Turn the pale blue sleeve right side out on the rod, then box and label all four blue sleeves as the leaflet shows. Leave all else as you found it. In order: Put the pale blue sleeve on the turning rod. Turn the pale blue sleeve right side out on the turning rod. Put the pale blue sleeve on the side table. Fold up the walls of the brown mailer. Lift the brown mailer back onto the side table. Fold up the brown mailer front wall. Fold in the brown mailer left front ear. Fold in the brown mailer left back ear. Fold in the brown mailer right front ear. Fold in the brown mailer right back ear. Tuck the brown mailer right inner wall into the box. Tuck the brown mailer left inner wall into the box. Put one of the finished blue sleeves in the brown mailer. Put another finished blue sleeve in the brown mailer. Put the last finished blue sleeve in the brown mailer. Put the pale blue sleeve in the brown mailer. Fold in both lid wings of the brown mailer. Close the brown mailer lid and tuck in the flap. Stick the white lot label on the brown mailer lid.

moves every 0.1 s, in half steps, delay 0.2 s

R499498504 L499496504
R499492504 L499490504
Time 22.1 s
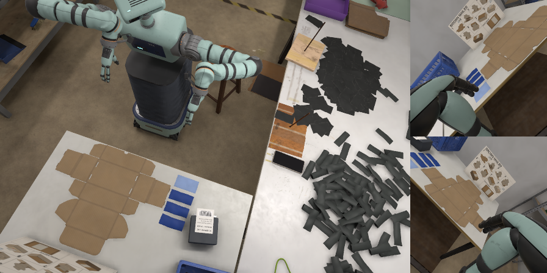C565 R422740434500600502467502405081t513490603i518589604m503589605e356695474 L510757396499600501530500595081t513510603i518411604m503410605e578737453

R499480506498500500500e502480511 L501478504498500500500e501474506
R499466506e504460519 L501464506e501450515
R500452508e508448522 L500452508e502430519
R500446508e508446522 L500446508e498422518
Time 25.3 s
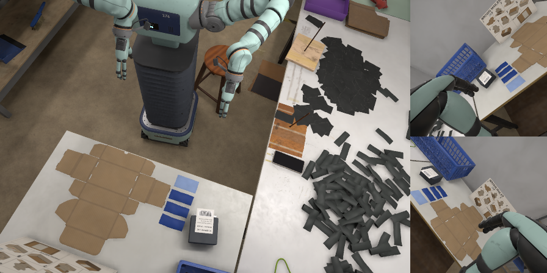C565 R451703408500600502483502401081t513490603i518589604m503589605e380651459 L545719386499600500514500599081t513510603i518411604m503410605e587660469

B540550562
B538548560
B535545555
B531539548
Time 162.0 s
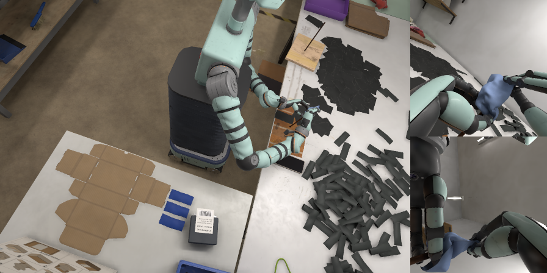C565 R656753408579512560481411542000t513535605i519544606m503536605e565744340 L651769411566513426425503434019t513475604i518444605m504444604e577778494

Lt500499500i500501500m500501500
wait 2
Lt500499500i500501500m500501500
hold
Lt499501500i500499500m500499500
Lt499505501i500495501m500496501
Lt499508501i500493501m500494501
Li500494500
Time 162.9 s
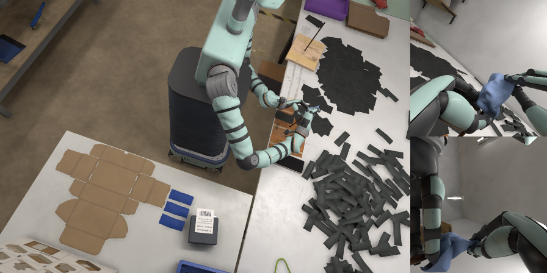C565 R656753408579512560481411542000t513535605i519544606m503536605e565744340 L651769411566513426425503434016t513474604i518446605m504446604e577778493

Lm500497500
hold
hold
Lt501502500i500499500m500498500
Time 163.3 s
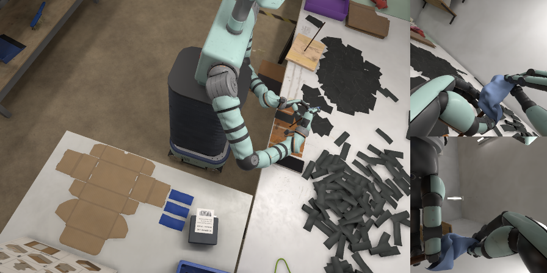C565 R656753408579512560481411542000t513535605i519544606m503536605e565744340 L651769411566513426425503434030t512482605i518439605m504439605e577778493

Lt501507500i500493500m500493500
Lt500508500i500493500m500493500
hold
hold
Lm500499500
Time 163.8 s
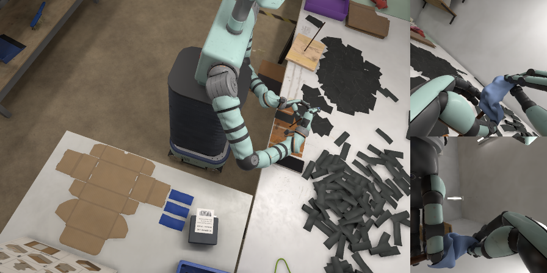C565 R656753408579512560481411542000t513535605i519544606m503536605e565744340 L651769411566513426425503434044t512489605i518432605m504432605e577778493

hold
L500490502
L500484500e512498501
L500482498e518498500
L500484498e516498499
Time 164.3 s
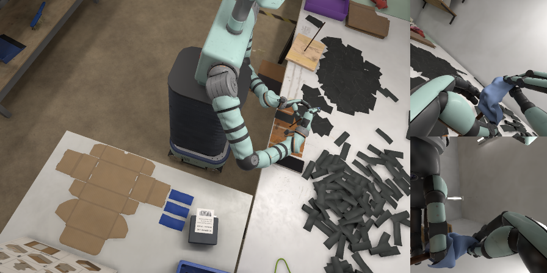C565 R656753408579512560481411542000t513535605i519544606m503536605e565744340 L651768410566513426425503434046t512490605i518432605m504432605e578778493

L500488500
hold
hold
hold
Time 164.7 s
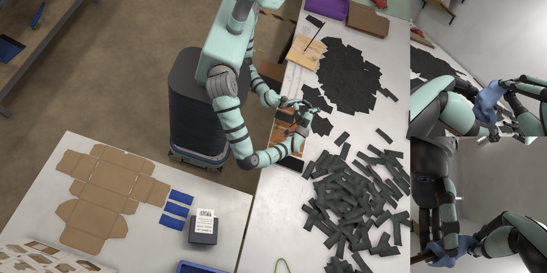C565 R656753408579512560481411542000t513535605i519544606m503536605e566745340 L651766410566513426425503434046t512490605i518432605m504432605e580778493

Lt500495500i500505500m500505500
hold
Lt500495500i500505500m500505500
Lt500495500i500505500m500505500
Lt500495500i500505500m500505500
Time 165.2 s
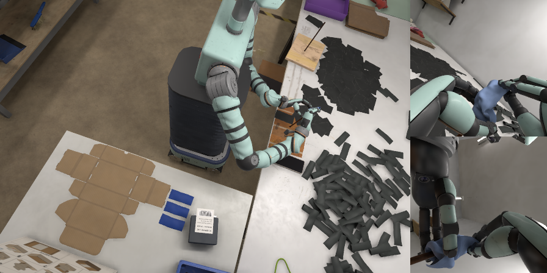C565 R656753408579512560481411542000t513535605i519544606m503536605e565745340 L651766410566513426425503434037t512486605i518437605m504436605e580778493

Lt500495500i500505500m500505500
Lt500494500i500505500m500505500
Lt500494500i500505500m500505500
Lt500494500i500505500m500505500
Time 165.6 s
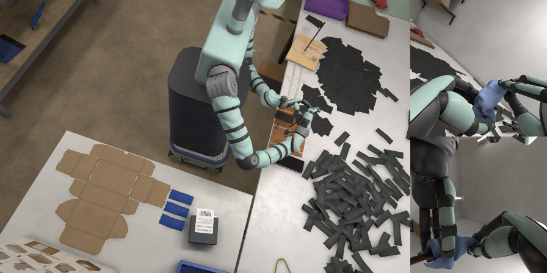C565 R656753408579512560481411542000t513535605i519544606m503536605e565745340 L651766410566513426425503434025t512480605i518442605m504443605e580778493

Lt500494500i500505500m500505500
Lt500494500i500505500m500505500
Lt500494500i500505500m500505500
Lt500493500i500506500m500506500
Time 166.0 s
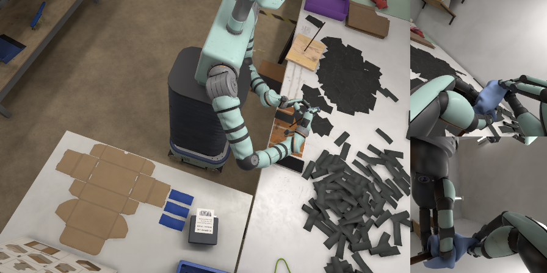C565 R656753408579512560481411542000t513535605i519544606m503536605e565745340 L651766410566513426425503434013t512473605i518448606m504449606e580778493

Lt500493500i500506500m500506500
Lt500492499i500507499m500507499
Lt500494499i500509499m500508499
Lt501492498i499506499m500505498
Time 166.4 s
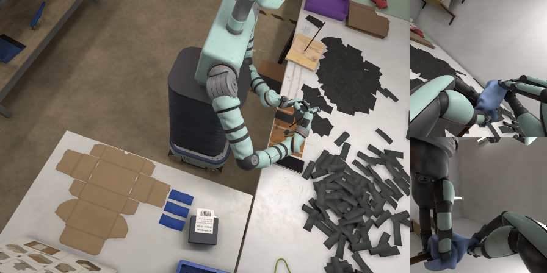C565 R656753408579512560481411542000t513535605i519544606m503536605e565745340 L651766410566513426425503433007t512470606i518451607m504451607e580778493

L498498502t501487496i499508497m500506496
L497502503t501482495i499511496m500508496
L497506503t501482495i499512496
L497508505
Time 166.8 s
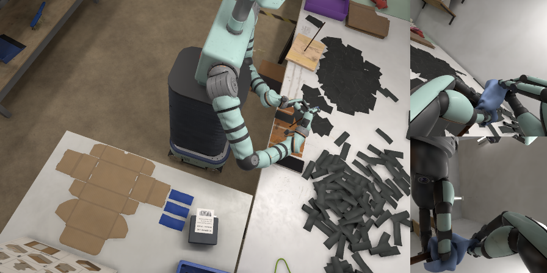C565 R656753408579512560481411542000t513535605i519544606m503536605e565745340 L652766410566513426425503434005t513470606i519452607m503452607e580778493

L497508505i498511496e490502500
L497508505t500484495e486502499
L496506507e489502502
hold
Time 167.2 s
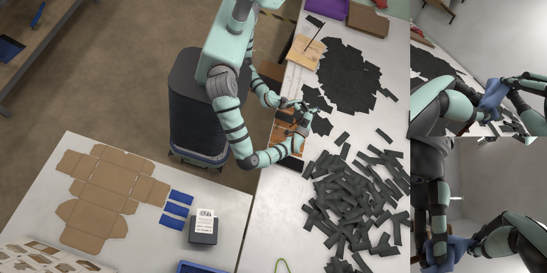C565 R656753408579512560481411542000t513535605i519544606m503536605e565745340 L652768410566513426425503434004t514469606i518452607m503453607e579778493

hold
hold
L494504507
hold
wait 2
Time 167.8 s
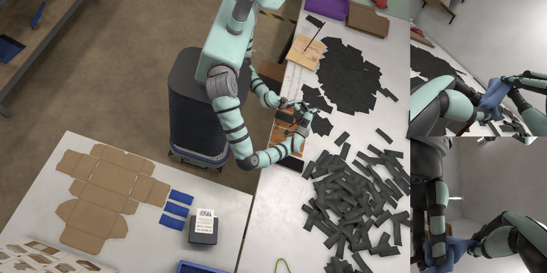C565 R656753408579512560481411542000t513535605i519544606m503536605e566745340 L652768410566513426425503434004t515469606i518452607m503453607e578778493

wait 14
R497500503 L498504510501510504500e513504523
R497502505 L500506510505520507500e532504542
R499504506 L500506510507524508500e526504542
R501504506 L498504510505524507500
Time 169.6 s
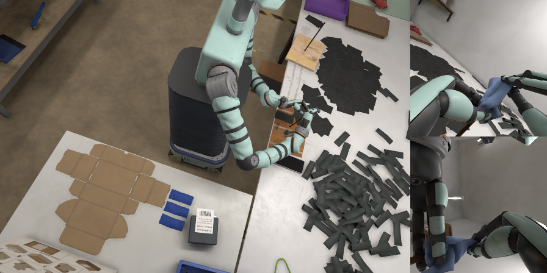C565 R656754408579512560481411542000t513535605i519544606m503536605e565745340 L652769410562515423422503438004t516469606i518452607m503453607e579778495

L498504510505524507500
L500506508507524508500
L500506508507524508500
L500504508507524508500m501506497
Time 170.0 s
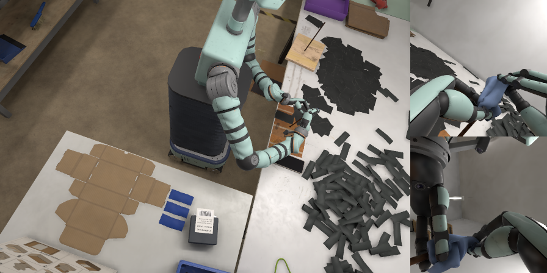C565 R656755409579512560481411542000t513535605i519544606m503536605e566745341 L652770410544521413411500455003t517469606i518453607m503454607e587778504

L502504509507524508500
L502504509505522507500e543486538
L500504508503514505500
R499498504
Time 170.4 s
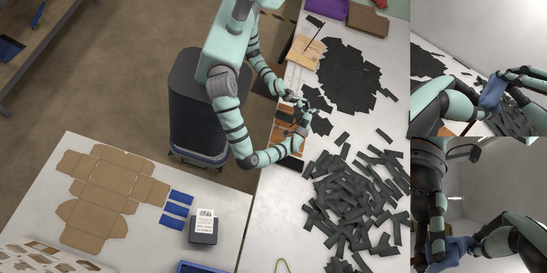C565 R656755409579512560481411542000t513535605i519544606m503536605e566745341 L652770410528527408404497471002t517468606i518453606m503454607e595776511

hold
hold
R497502503 L498512508
R497508503 L500518508
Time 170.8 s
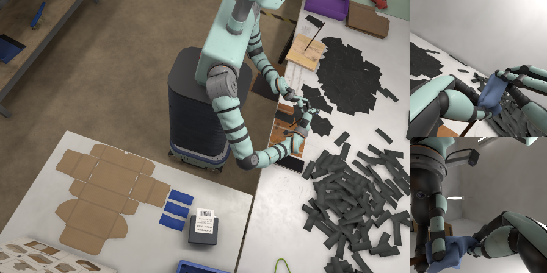C565 R656755409579512560481411542000t513535605i519544606m503536605e566745341 L652770410525527407404497473002t517468606i518453606m504454607e596776512

R499510504 L500522510
R501510506 L498522510
R501506504
L500508508
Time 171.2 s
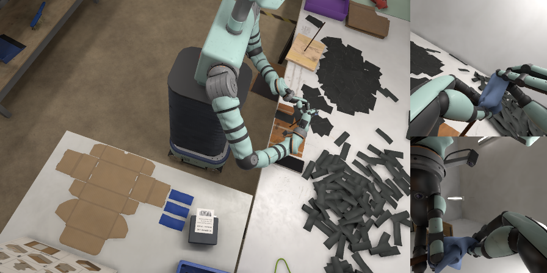C565 R656758409579512560481411542000t513535605i519544606m503536605e566747342 L651774410525527407404497473001t517468606i518453606m504455606e595776513

hold
hold
L500498502500500500500
hold
hold
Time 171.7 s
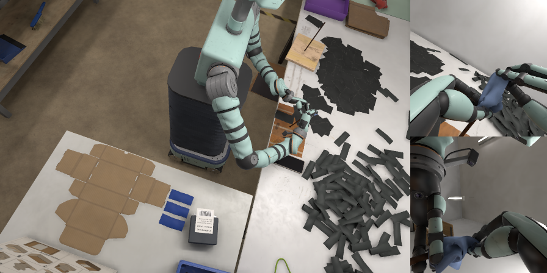C565 R656758409579512560481411542000t513535605i519544606m503536605e566747342 L651774410525527407404497473000t516467606i518453606m504455606e595776512

hold
L500496502
hold
hold
hold
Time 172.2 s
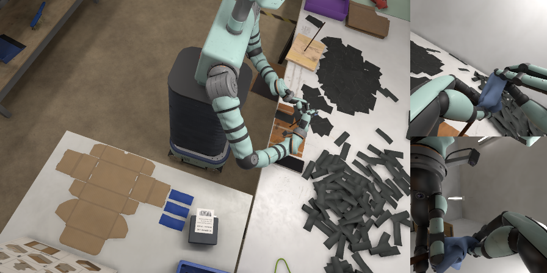C565 R656758409579512560481411542000t513535605i519544606m503536605e566747342 L652773409525527407404497473000t515467606i518454606m504457606e595776512

L499496504
hold
L499498504
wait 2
Rt501512497i498491497m500500499 Lt499488496i500508497m500502498
Rt500505498i498497498m500505500 Lt499495498i500503499m500498500
Rt500496499i499504499m500512501 Lt499503499i500497499m500493500
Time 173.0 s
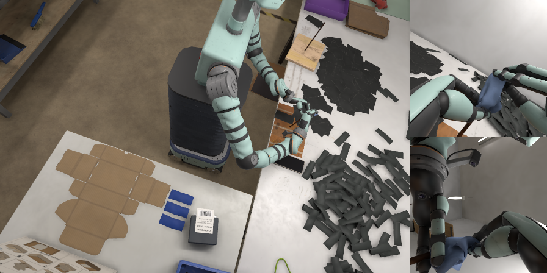C565 R656758409579512560481411542000t513535605i519544606m503536605e566747342 L652773409525527407404497473000t514467606i518454606m504457605e595776512

Rt500492499i499507499m500512501 Lt499507499i500494499m500491500
Rt501492499i500509500m500509501 Lt498507499i500494499
Ri500505499m500505500
Rt500498500i500501500
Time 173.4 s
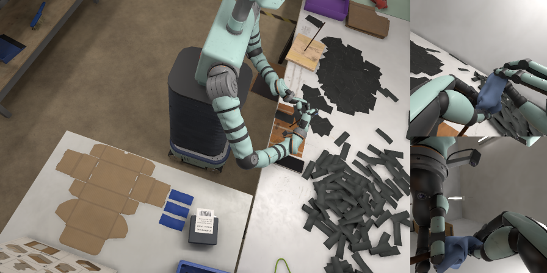C565 R656758409579512560481411542004t513531605i518549605m503547605e566747342 L652773409525527407404497473008t513471605i518450605m504450605e595776512

hold
Rt500496500i500504500m501505500 Lt500505500i500495500m500495500
Rt500495500i500505500m501506500 Lt500506500i500494500m500494500
Rm500505500
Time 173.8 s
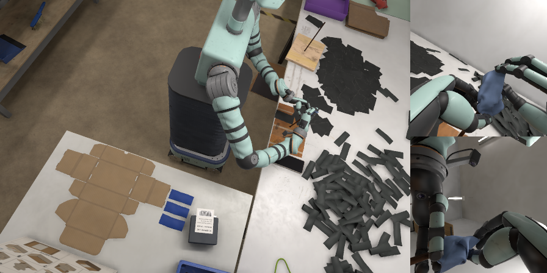C565 R656758409579512560481411542013t513527605i518552605m503552605e566747342 L652773409525527407404497473016t512475604i518446605m504446605e595776512

hold
Lm500499500
hold
R492494498 Lt501505500i500495500m500495500
R480490488 Lt501507500i500493500m500493500
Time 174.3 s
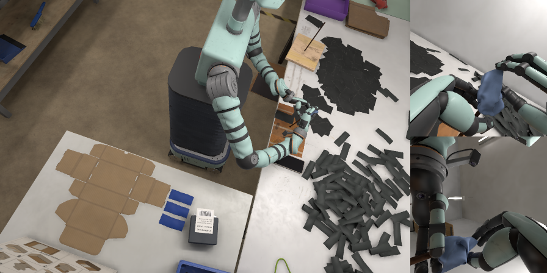C565 R656758409579512560481411542021t513523605i518557605m503557605e566747342 L652773409525527407404497473026t512480604i518442605m503442605e595776512

R472490478 L496496509t500506500
R470490477 L488496526
R470492479 L486492538
R469492481 L488484536500500500500
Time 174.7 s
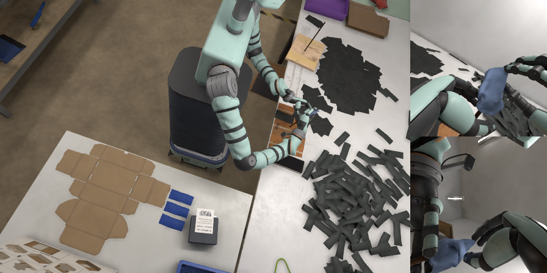C565 R652757405579512560482411542022t513522605i518557605m503557605e561745338 L651773411525527407404497473038t513486604i518435605m503435605e594776514

R475492484 L492476527
R487494493 L495464515e510496508
L498466508
L499482504
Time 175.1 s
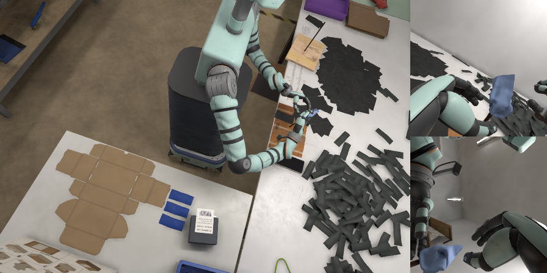C565 R646756401579512560482411542022t513522605i518557605m503557605e556743335 L649770417525528407404497473039t513486604i518435605m503435605e593776519

hold
L498496502500500500500
hold
hold
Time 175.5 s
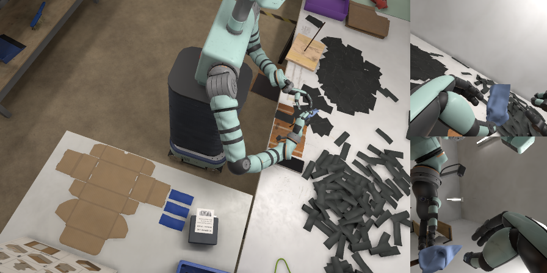C565 R646756401579512560482411542022t513522605i518557605m503557605e556743335 L649766418525528407404497473039t513486604i518435605m503435605e594776519

hold
L503498484
L509498465t500497500i500502500m500503500
L510502463t500496500m500501500
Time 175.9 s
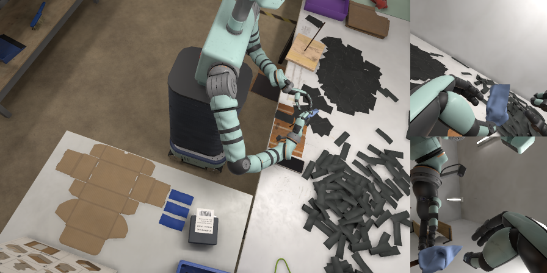C565 R646756401579512560481411542022t513522605i518557605m503557605e556743335 L649766416525528407404497473039t513486604i518435605m503435605e594776517

L506504473t501492499i500504500m500502500
L501502486t500499500i500500501m500500501
R497496503 Lt500497500i500502500m500502500
Lt500494499i500505499m500504499
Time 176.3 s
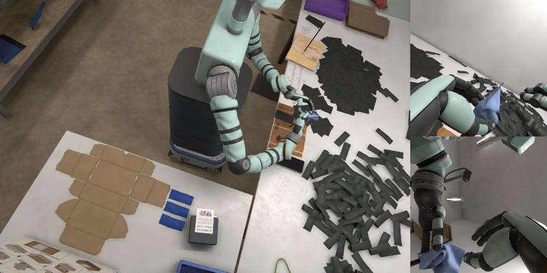C565 R646756401579512560481411542022t513522605i518557605m503557605e556743335 L651768410525528407404497473032t513481604i518437605m503436605e595776511

Lt500494499i500504499
Lt500497500
Lt500498500i500502500m500502500
Lt500494499i499505500m500503500
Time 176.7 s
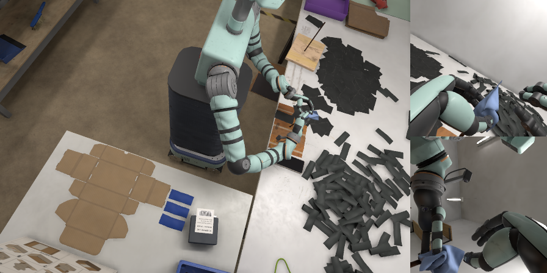C565 R646756401579512560481411542022t513522605i518557605m503557605e556743335 L651768410525528407404497473023t513476604i518441605m504440605e595776511

Lt500492498i499506499m500504499
Lt500492498i500506499m500504499
Lt501494498m500504499
Li500503499m500503500
Lt500497499m500503500
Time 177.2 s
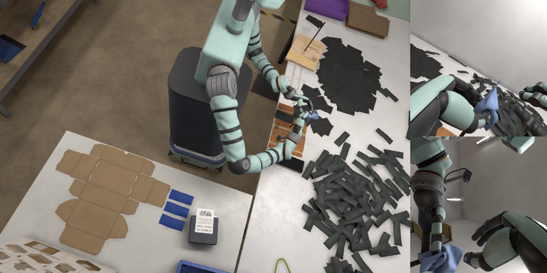C565 R646756401579512560481411542022t513522605i518557605m503557605e556743335 L651768410525528407404497473010t513469602i517447604m504444604e595776511

Li500503500
hold
Lt500496500m500502500
L498500502i500503499
L500506502t500497500e505498505
L499512504m500503500e505498507
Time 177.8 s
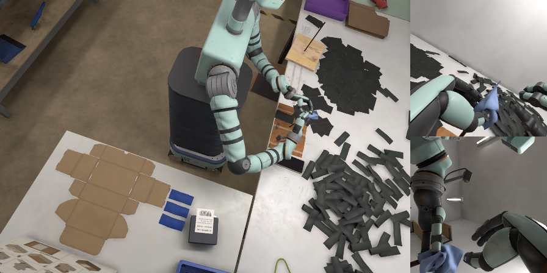C565 R646756401579512560481411542022t513522605i518557605m503557605e556743335 L651768410525528407404497473008t513468602i518448604m504446604e595776511

L497516503t500498500
L497518503t500498500i500502500
L497516503
L497516505m500502499
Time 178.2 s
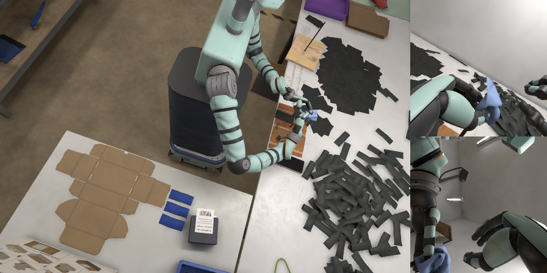C565 R646756401579512560481411542022t513522605i518557605m503557605e556743335 L651771410525528407404497473007t514468603i518448604m504447605e595776512

L497516505t499498499i500503499m500502499
L497514503
L497508503
Li499503500m500501500
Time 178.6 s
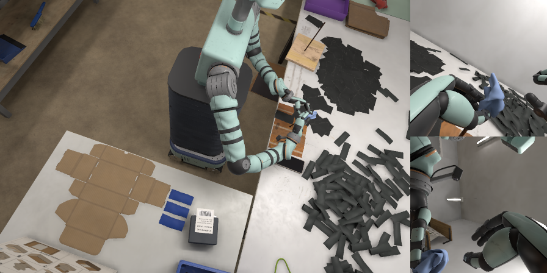C565 R646756401579512560481411542022t513522605i518557605m503557605e556743335 L651775410525528407404497473006t514468603i518449604m504449604e594777513

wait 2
Lt500499500
Lt500501500i500502499
Lt499506501i500498500m500498500
Lt499514501i500492500m500491500
Li500491500m500491500
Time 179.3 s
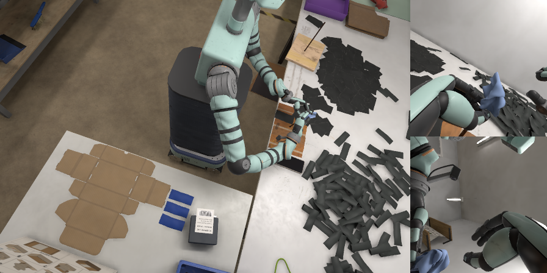C565 R646756401579512560481411542022t513522605i518557605m503557605e556743335 L651775410525528407404497473007t513468603i518448605m504449605e593777513

Li500493500
Li500497500
hold
Lt500504500i500498500m500497500
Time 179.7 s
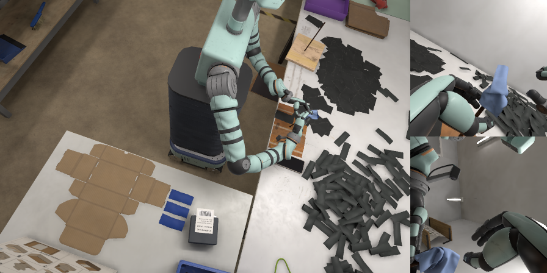C565 R646756401579512560481411542022t513522605i518557605m503557605e556743335 L650776410525528407404497473029t512481604i518439605m503440605e593777513

Lt500508500i500493500m500492500
Li500494500
hold
hold
hold
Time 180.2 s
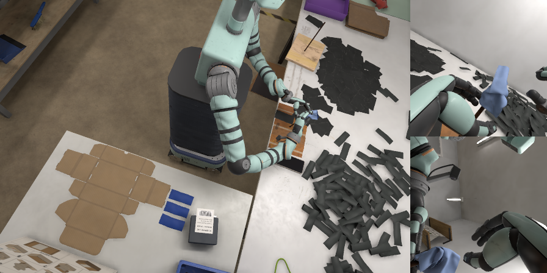C565 R646756401579512560481411542022t513522605i518557605m503557605e556743335 L651776410525528407404497473041t512487604i518434605m503434605e593777513

L497496505
L494488517
L492478529e503498525
L489474530
L493470525
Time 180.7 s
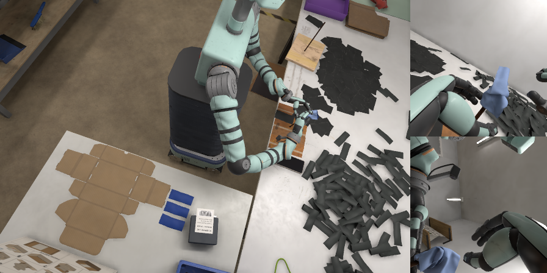C565 R646756401579512560481411542022t513522605i518557605m503557605e556743335 L650774413525528407404497473044t512489604i518433605m503432605e593777516

L495462515
L498462508
L500476502
hold
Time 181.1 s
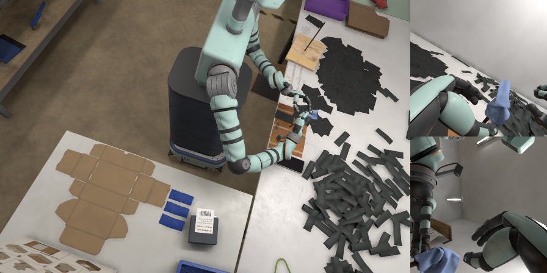C565 R646756401579512560481411542022t513522605i518557605m503557605e556743335 L649767417525528407404497473044t512489604i518433605m503432605e593776518

L498496502
hold
R498496502 L500496502
R498494502 L500494502e510502500
Re502506492 Le513512499
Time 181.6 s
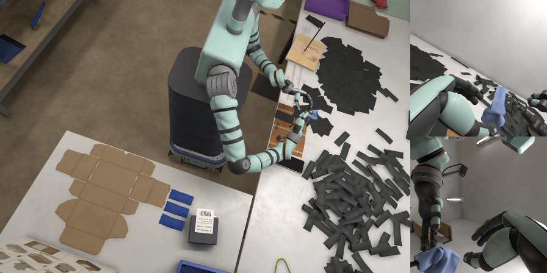C565 R646756401579512560481411542022t513522605i518557605m503557605e556743335 L649766417525528407404497473044t512489604i518433605m503432605e594776518

Re502512488 Le510524492
Re501518486 Le511534488
Re501522484 Le513538486
Re501522484 Le514540483
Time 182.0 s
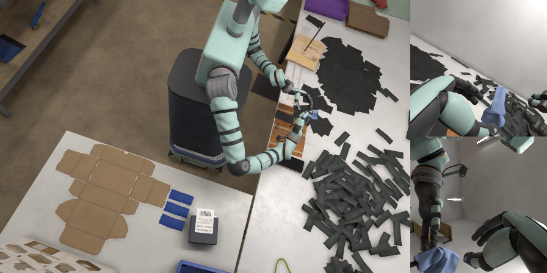C565 R646756401579512560482411542022t513522605i518557605m503557605e556746333 L649766417525528407404497473044t512489604i518433605m503432605e596781516

Re503522484 Le512540480
Re503520486 Le512538482
R498498502e504518489 L498496502e510530484
Re504514493 L498498502e506522489
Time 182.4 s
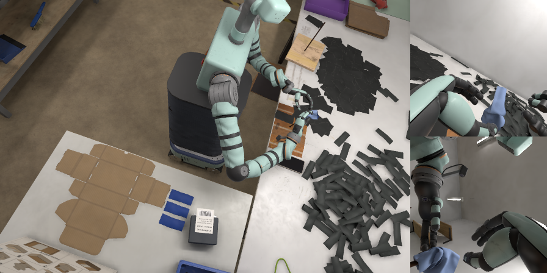C565 R646756401579512560482411542022t513522605i518557605m503557605e556750329 L649765417525528407404497473044t512489604i518433605m503432605e598790513

Le505512495
hold
hold
hold
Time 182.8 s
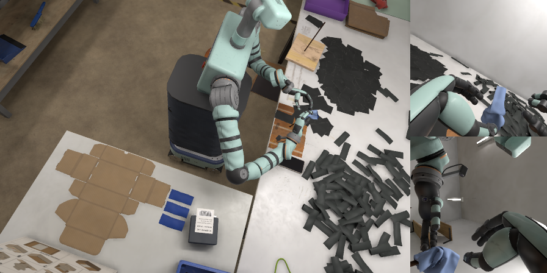C565 R646755401579512560482411542022t513522605i518557605m503557605e556752328 L649765417525528407404497473044t512489604i518433605m503432605e599793511

hold
L497496495504486501500i500499500
L494494491510472500500t500501500i500498500m500499500
L492494488512466501500e463504425
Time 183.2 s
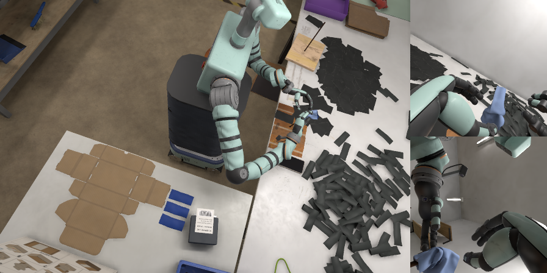C565 R646756401579512560481411542022t513522605i518557605m503557605e556752328 L649765417526528408404497472044t512489604i518433605m503432605e599793511

L493494486510466500500t500502500e478496430
L495494487510468500500e491490437
L499496487510470502500t500500501i500501500e499486445
L501498486508474502500t500499500m500501500e508484453
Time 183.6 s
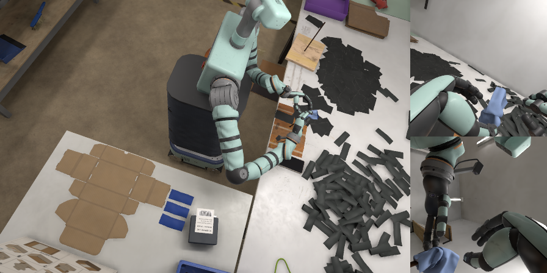C565 R646756401579512560481411542022t513522605i518557605m503557605e556752328 L648765414550536421415500447047t512491604i518431605m503431605e592793493

L503500484506480499500t500496500i500503500m500502500e516484464
L510504482i500502500m500501500e525486479
L514508483500496500500t501494500i500504500m500502500e531488490
L510506490t500499500i500501500m500500501e523492497
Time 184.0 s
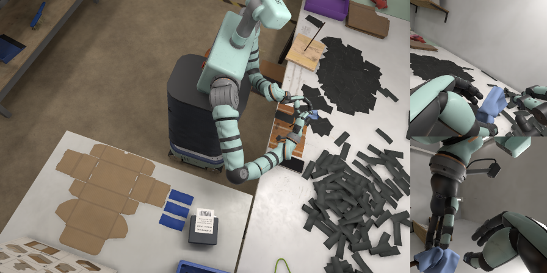C565 R646756401579512560481411542022t513522605i518557605m503557605e556752328 L650766410561540431424503435043t512488604i518433605m503432605e595790485

Lt500496500i500503500m500502500
Lt500501500i500499500
Li500499500
Lt500502500i500499500
